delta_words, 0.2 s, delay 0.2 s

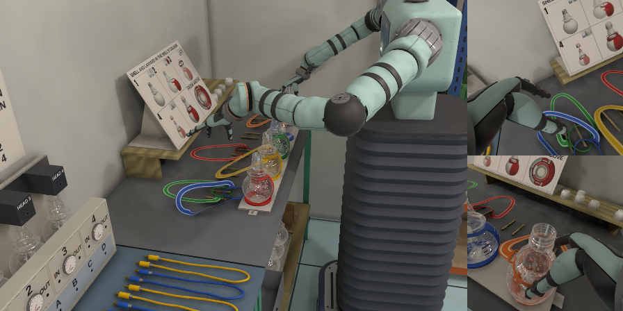R 201 702 1779, -2 87 -50, -97 11 24, 81, tips 9 4 106, 22 82 106, 4 132 82. L -67 576 1210, 5 92 38, 99 1 -15, 79, tips 17 -10 107, 22 -74 108, 4 -129 85. Base. Camera 1596, -2 47 88, 100 5 0

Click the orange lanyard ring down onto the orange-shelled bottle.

R down 5 near 1 tipaway 0 close 5t502507501i499494502m500500500 L right 0 close 1t500500500i500500500 B500500500
